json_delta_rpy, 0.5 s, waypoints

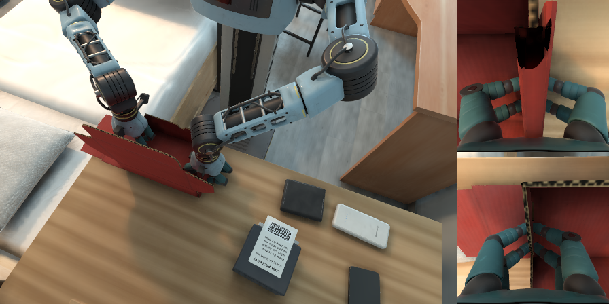R 500 -141 24, 10 0 -99, 0 100 0, 0, tips 19 -8 128, 19 5 127, -19 4 126, -19 -9 127. L 501 79 -6, 1 -1 -100, 0 100 -1, 10, tips 19 14 109, 19 -12 108, -19 -12 108, -19 14 109. Base. Camera 759 210 699, -44 -13 -89, -36 93 4

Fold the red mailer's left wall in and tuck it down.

{"right": {"position": {"x": 2.0, "y": -0.1, "z": -1.9}, "rotation": {"roll": 0.0, "pitch": 0.6, "yaw": 0.0}, "grip": 0.39, "thumb": {"thumb_x": -0.1, "thumb_y": -27.2, "thumb_z": 2.2}, "index": {"index_x": 0.0, "index_y": 28.3, "index_z": 3.3}, "middle": {"middle_x": 0.0, "middle_y": 27.7, "middle_z": 3.3}, "ring": {"ring_x": 0.0, "ring_y": -27.7, "ring_z": 2.4}}, "left": {"position": {"x": 0.6, "y": -0.4, "z": -11.9}, "rotation": {"roll": 0.5, "pitch": 0.4, "yaw": 0.7}, "grip": 0.19, "thumb": {"thumb_x": 0.0, "thumb_y": -0.5, "thumb_z": 0.1}, "index": {"index_x": 0.0, "index_y": -12.1, "index_z": 9.1}, "middle": {"middle_x": 0.0, "middle_y": -10.1, "middle_z": 8.1}, "ring": {"ring_x": 0.0, "ring_y": -0.7, "ring_z": -0.7}}, "base": {"forward": 0.0, "left": -0.2, "turn_left": -0.1}}
